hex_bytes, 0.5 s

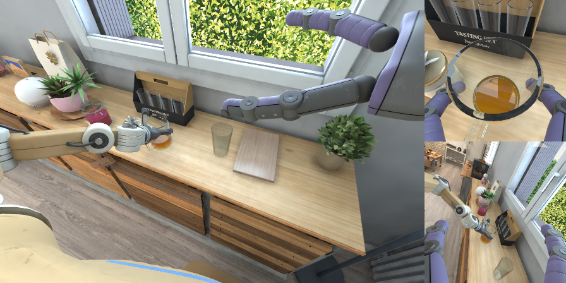R 63 79 200, -75 20 62, 54 -34 77, 126, tips 0 -74 146, 0 74 147. L -227 503 540, 4 60 80, 100 0 -6, 92, tips 0 54 146, 0 -54 147. Camera 592, 0 73 69, 100 0 0

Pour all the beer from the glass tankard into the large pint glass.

8027FE8048008008000008008008008008008008087FD7F48008008006E48006C68028009EF7B1
